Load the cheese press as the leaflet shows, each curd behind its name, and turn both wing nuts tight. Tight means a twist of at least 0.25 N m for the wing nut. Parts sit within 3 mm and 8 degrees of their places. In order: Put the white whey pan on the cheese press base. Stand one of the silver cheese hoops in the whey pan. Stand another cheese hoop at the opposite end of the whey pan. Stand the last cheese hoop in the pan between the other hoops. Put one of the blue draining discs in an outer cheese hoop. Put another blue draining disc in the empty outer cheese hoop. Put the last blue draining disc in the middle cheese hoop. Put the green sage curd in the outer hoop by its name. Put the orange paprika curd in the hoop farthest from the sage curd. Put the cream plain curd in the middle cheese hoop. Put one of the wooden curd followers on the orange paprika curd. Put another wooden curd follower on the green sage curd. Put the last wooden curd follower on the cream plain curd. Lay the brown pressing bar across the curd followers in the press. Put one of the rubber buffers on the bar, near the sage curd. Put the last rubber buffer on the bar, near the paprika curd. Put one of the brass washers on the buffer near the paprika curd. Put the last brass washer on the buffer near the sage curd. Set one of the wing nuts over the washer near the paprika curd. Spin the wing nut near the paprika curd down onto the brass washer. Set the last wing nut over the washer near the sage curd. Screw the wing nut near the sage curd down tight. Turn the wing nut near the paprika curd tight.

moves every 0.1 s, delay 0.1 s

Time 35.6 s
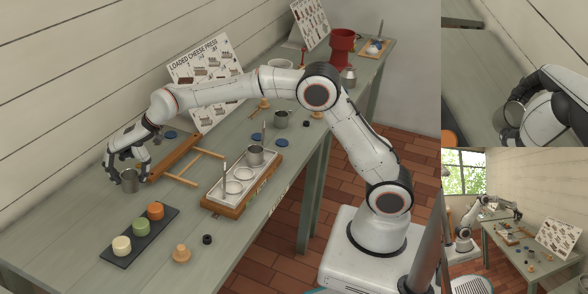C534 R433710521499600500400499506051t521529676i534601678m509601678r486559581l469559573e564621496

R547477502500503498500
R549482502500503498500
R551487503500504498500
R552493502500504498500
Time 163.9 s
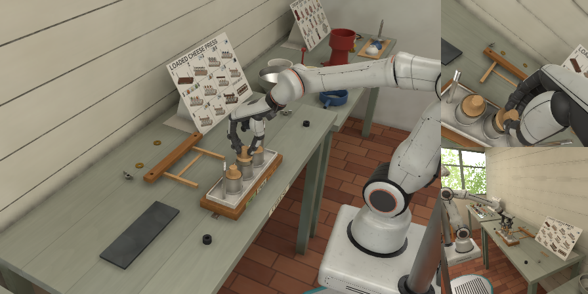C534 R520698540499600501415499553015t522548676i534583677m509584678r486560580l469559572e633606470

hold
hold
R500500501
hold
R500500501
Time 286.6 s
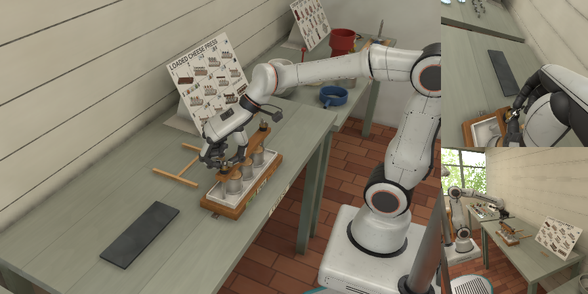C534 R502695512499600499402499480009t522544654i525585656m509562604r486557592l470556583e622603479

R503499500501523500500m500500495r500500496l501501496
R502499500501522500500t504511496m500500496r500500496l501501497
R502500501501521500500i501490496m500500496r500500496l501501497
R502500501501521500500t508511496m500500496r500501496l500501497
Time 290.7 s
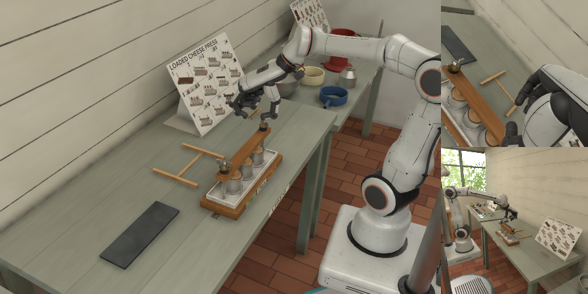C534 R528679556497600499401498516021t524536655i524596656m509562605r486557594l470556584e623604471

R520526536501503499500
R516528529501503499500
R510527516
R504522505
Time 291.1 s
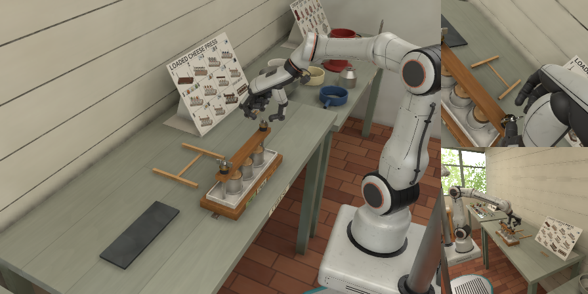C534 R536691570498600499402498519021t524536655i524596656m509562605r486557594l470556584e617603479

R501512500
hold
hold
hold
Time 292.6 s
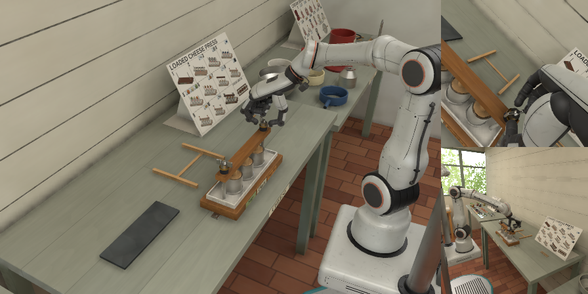C534 R537695570498600500403498524017t524539654i524594657m509562605r486557594l470556584e617603478

R501500499500517499500i500495500
R501500499501522500500t500501500i501495500
R501500499501523500500t500503500i501495500
R501499499501522500500t500504500i500499500
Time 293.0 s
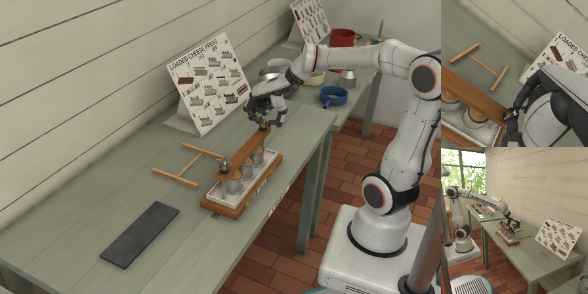C534 R537694570498600499414499551010t525543655i525587657m509562605r486557594l470556584e621604473

R501499499501521499500t501502499i500497498
R501500499501520499500t502507497i501492496m500500496r500500496l501500497
R501500500501520500500t502511495i502487494
R501500500500521500500m500500495r500500496l501501496
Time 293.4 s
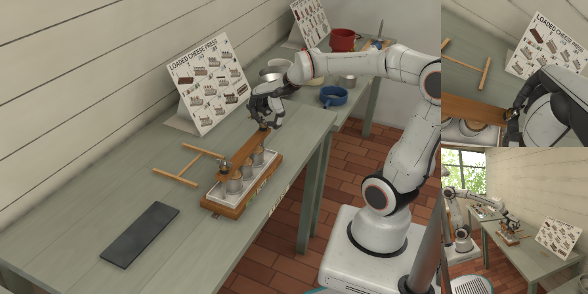C534 R538694570499600500435499576009t523544654i525586657m509562604r486557593l470556584e625604469

R501499499500522499500t502510496m500500495r500500496l501501496
R501499498500522499500r500500496
R501499499500524499500i502489496m500500496r500501496l500501497
R501499499500526499500m500500496r500501496l500501497
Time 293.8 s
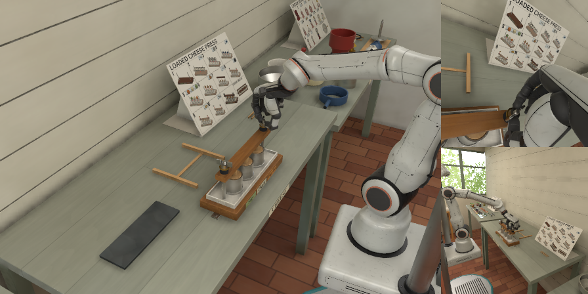C534 R538694570498600501462499592005t522547653i526584656m509562597r486557587l470557578e627605470

R501499499500526499500t504510496i502488495m500500496r500501496l500501497
R501500499500526499500m500500496r499501496l500501497
R501500498500526499500
R501500498500526499500t504511496m500501497r499502498l500501498
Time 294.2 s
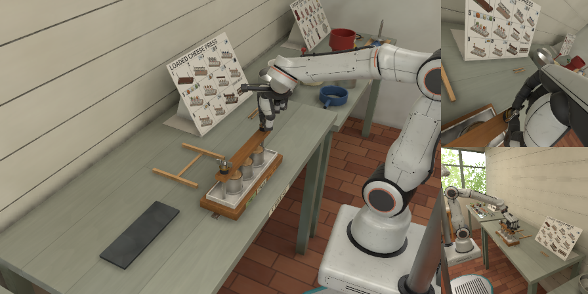C534 R538694570499600501498499600005t522546654i527584657m509562592r486558582l470558574e624604475

R500500498499526499500
R500500498499526499500m500502498r500502498
R500500498499526499500
R500500498499526499500
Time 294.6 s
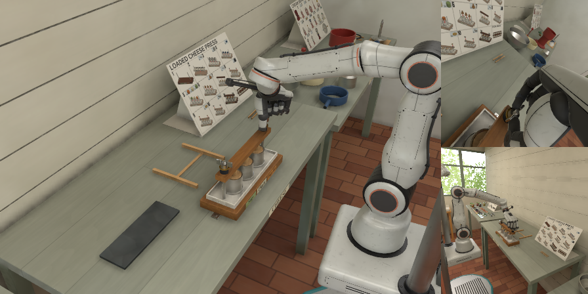C534 R538694570499600502536498593006t522547654i527584657m509563589r486560580l469559573e616603482

R500500498499526499500
R500500498498526499500
R500500499498526499500
R500500499499521499500
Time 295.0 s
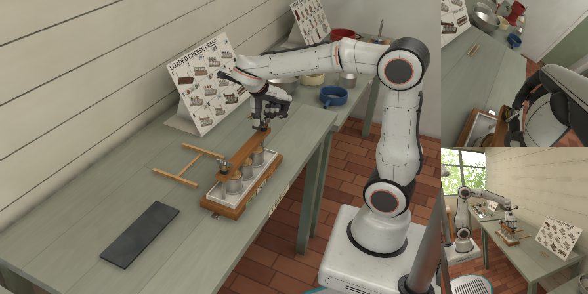C534 R538694569500600502568499573006t521547654i527584657m509564589r486560579l469559572e605604488

R500500499499515500500
R500500499499510500500
R500500499499509500500t507511496i501488495
R500499499499509499500
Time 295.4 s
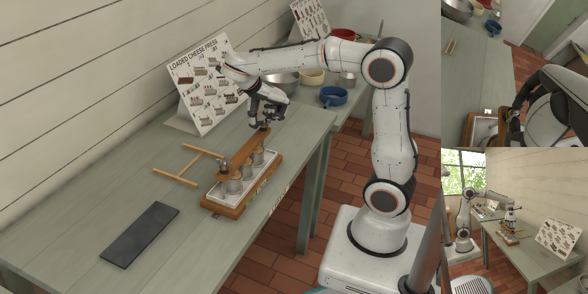C534 R538694569500600501583499555006t521547654i527584657m509564589r486560579l469559572e598605493

R500499499499509500500
R499500499499509500500
R499500498499509500500
R499500499499510500500
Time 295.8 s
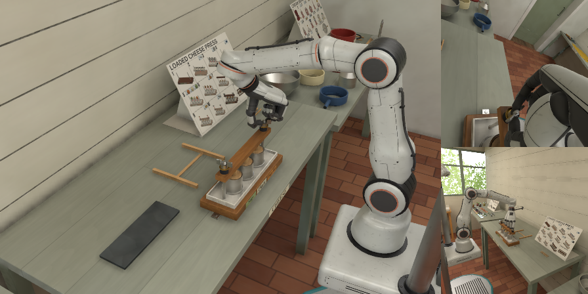C534 R537694569501600501589499545006t521547654i526583657m509564589r486560579l469559572e595606495

R499500499500510500500
R499500499500509500500
R499500499499509500500
R499500499499510500500
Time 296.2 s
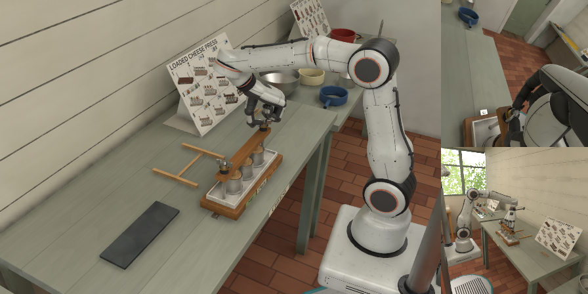C534 R537694569501600501594499533006t521547654i526583657m509564589r486560579l469559572e592607497

R499500499499510500500
R499500499499509500500
R499500499499509500500t507512495
R499499499499509500500
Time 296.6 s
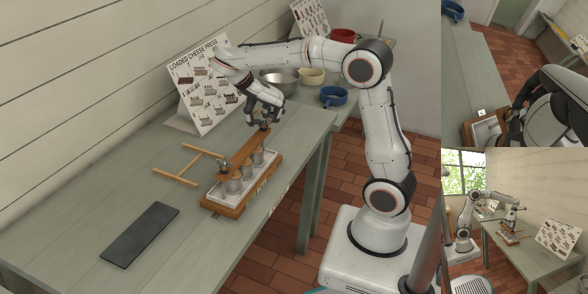C534 R537694569501600501598499520006t521547654i526583657m509564589r486560579l469559572e589609500

R499499499499509500500
R499500499499509500500
R499500499499510500500
R499499499499510500500
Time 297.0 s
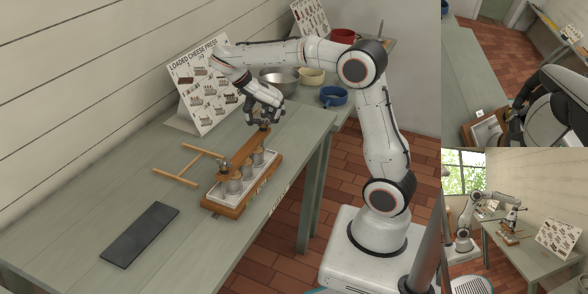C534 R537694569501600500600499508005t521547654i526584657m509564589r486560579l469559572e587610502

R499499499499509500500
R501500499500497500500
Rt510512496i501487494
hold
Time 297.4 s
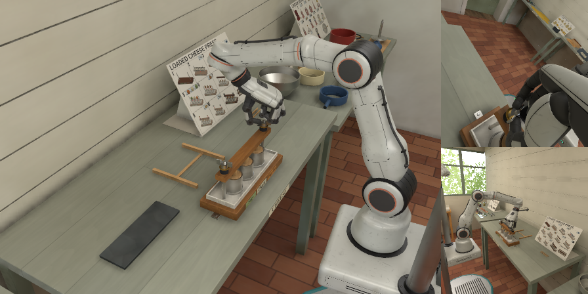C534 R537694569501600500600499503005t520547654i526583657m509564589r486560579l469559572e586611503

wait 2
Rt505506498i501494497
Rt500500499i500499500
Rt500499500i500501500
R500500499t501499500i500502500
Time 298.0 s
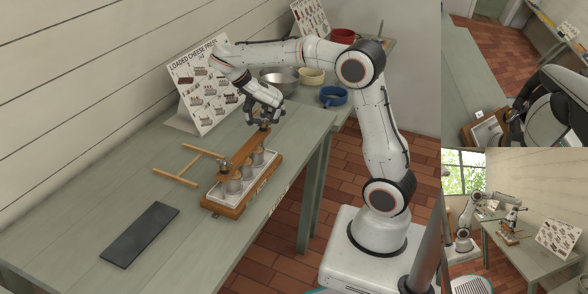C534 R537694569501600501600499506006t520546654i525584657m509564589r486560579l469559572e586610502

Rt502498500i500502500
Rt501497500i499503500
Rt503491500i498511499m500498506r500500504l501498503
Rt504485501i497518499m500497510r500498505l501496505
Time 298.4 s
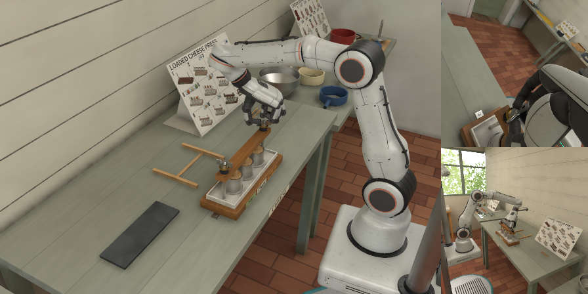C534 R537694569501600500600499505009t519545654i526585657m509564589r486560579l469559572e586610503

Rt504484502i497518498m500497511r500496506l501497507
Rt502492501i499510499m499500509r500498508l500499504
Rt500502499i500499500m499501506l500500503
Rt500505499r500501505l500500502
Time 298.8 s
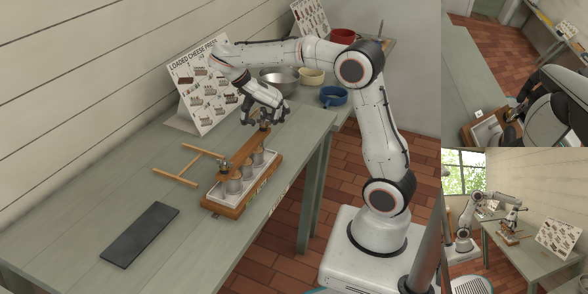C534 R537695569501600500600499504034t524528656i523605655m509561601r486557587l469556579e586610503

R501493499i501496501m500500502r500500503l501500502
R502481499i500498501r500500503l501500502
R507470494l501500503
R514465487
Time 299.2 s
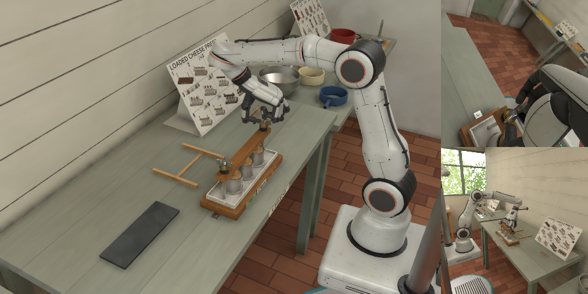C534 R537691569501600500600499504028t523532655i524601656m509561605r486557593l470556582e587610502

R519463480500500501500l500500502
R523465477
R522471478499500500500
R517478482
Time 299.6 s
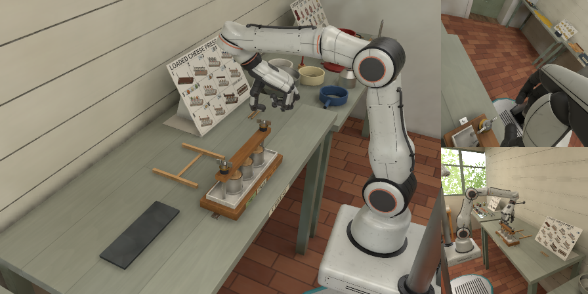C534 R544676561499600501600501505027t524532655i523600657m509561605r486557594l470556584e596606495

R511487489
R505495496
R502500499
hold
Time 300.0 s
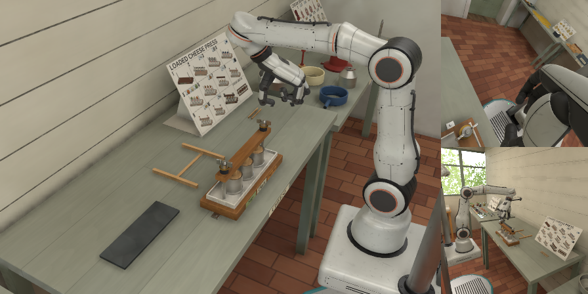C534 R549669556499600500600501505027t524532655i523600657m509561605r486557594l470556585e602604491

hold
hold
hold
R502499500
hold
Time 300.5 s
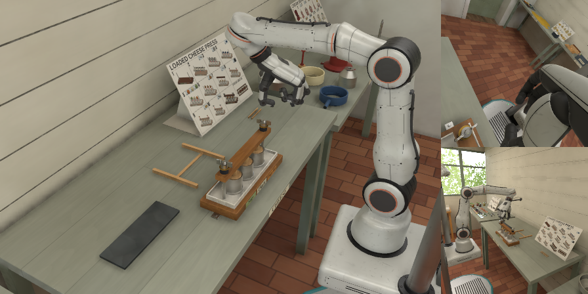C534 R549669556500600500600500505027t523532655i523600657m509561605r486557594l470556585e602604491

hold
hold
hold
hold
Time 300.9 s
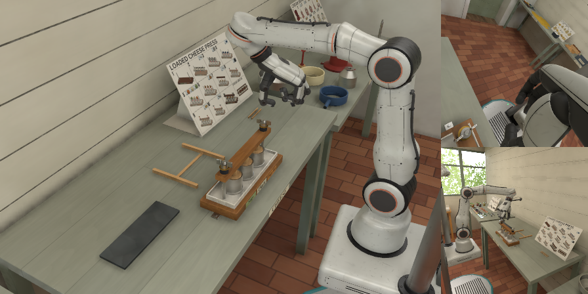C534 R550669556500600500600500505027t524532655i523600657m509561605r486557594l470556585e602604491

hold
hold
hold
hold
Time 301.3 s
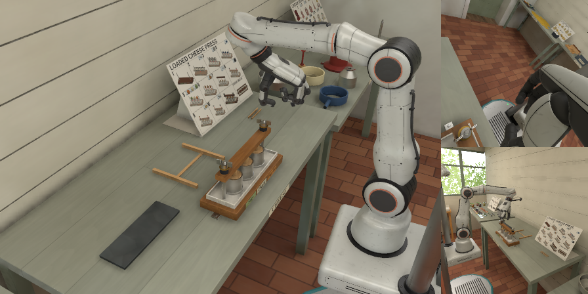C534 R550669556500600500600500505027t524532655i523600657m509561605r486557594l470556585e602604491

done
